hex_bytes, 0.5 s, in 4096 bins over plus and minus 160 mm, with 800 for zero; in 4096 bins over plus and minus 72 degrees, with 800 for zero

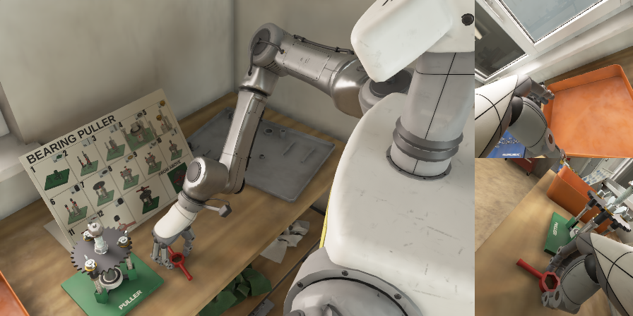R -149 838 640, 0 100 0, -81 0 -59, 32, tips 14 24 134, 26 71 136, 7 72 135, -11 45 62. L -447 513 245, 0 100 0, 95 0 -32, 104, tips 9 10 133, 25 -112 135, 6 -113 135, -11 -113 131. Base. Camera 854, 0 63 78, 100 0 0

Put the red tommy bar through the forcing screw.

7F97F379C800800800D828008008008008008008008008007FF8137F5800800800800800800000800800800800800800800800800800800800800800800
